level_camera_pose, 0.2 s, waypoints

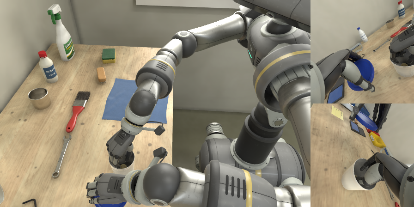R -93 631 380, -3 100 -3, -69 -4 -72, 10, tips 13 24 105, 13 56 106, 6 37 62, -8 34 55, -18 32 50. L -100 551 256, -14 97 20, 98 17 -11, 77, tips 12 6 104, 17 -83 106, 3 -83 106, -11 -83 103, -24 -79 90. Camera 696, 1 70 71, 100 -1 0
R477658345497600497431496428010t500500500i500500500m500500500r500500500l500500500 L475638314486597520598517489077t500500500i500500500m500500500r500500500l500500500

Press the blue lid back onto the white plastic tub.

R477658345497600497431496428005t500504499i500495499l500500499 L475638315486597519598517489062t496466501i499511501m501517499r502511501l502503501
